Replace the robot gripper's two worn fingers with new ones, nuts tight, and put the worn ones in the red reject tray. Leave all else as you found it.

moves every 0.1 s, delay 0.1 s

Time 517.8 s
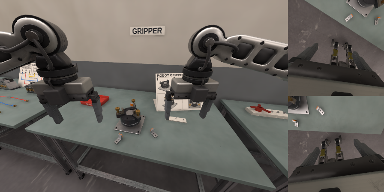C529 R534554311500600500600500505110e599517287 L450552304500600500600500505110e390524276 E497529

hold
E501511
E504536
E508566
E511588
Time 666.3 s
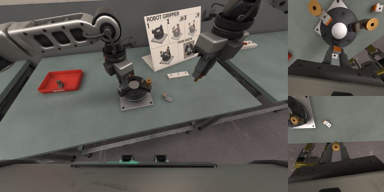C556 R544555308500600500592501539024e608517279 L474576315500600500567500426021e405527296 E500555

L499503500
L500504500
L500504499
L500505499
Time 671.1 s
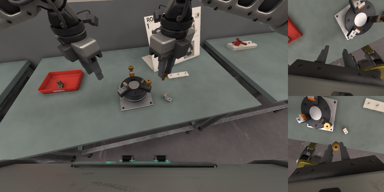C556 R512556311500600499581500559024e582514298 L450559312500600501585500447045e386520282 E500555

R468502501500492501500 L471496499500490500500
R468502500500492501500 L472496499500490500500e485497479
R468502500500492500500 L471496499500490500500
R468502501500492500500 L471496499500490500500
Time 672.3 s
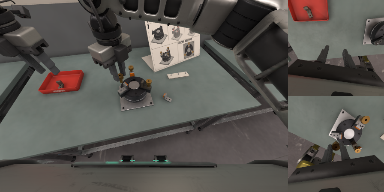C555 R476564317500600499556501583024e547518309 L415557316501600500599499490045e374523261 E500555

R497519501501500501500 L482498499500494500500
R498515501 L487498499500496500500
R499508501 L493499499
hold
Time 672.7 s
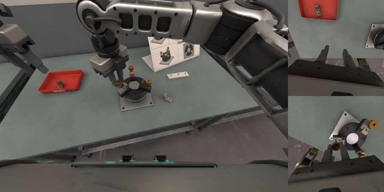C555 R473573318500600500556500583024e545522310 L407556316500600500600500499045e372524257 E500555

hold
hold
R500500499
hold
R500501499
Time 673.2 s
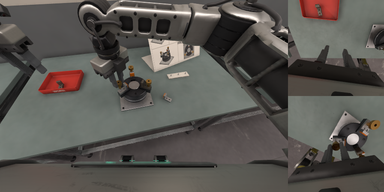C555 R473573318500600500556500583024e545522310 L407556316500600500600500499045e372524256 E500555

hold
R500502499
R500502499
R500502500
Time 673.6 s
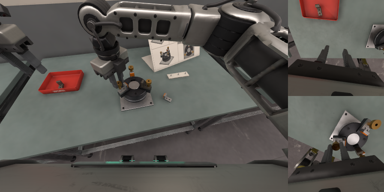C555 R473574317500600500556500583024e545523310 L407556315500600500600500499045e372524256 E500555

R500502500
R500502500
R500502500
R500502500
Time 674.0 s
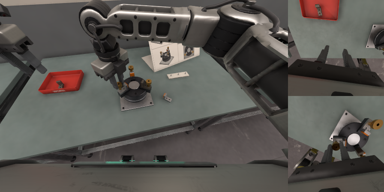C555 R473575317500600500556500583024e545523310 L407556316500600500600500499045e372524256 E500555

R500502500
R500502500
R501502500
hold
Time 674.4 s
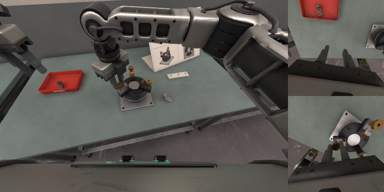C555 R473576317500600500556500583024e545524310 L407556316500600500600500499045e372524256 E500555

R500502500
hold
hold
R500500500
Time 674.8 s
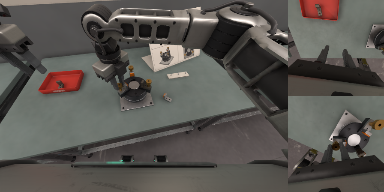C555 R473577317500600500556500583024e545524310 L407556316500600500600500499045e372524256 E500555

hold
hold
hold
R500501499
hold
hold
R500500500
hold
hold
hold
hold
hold
R500500499500500500505
hold
hold
hold
hold
hold
hold
R500500500
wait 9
R500500500500503500500
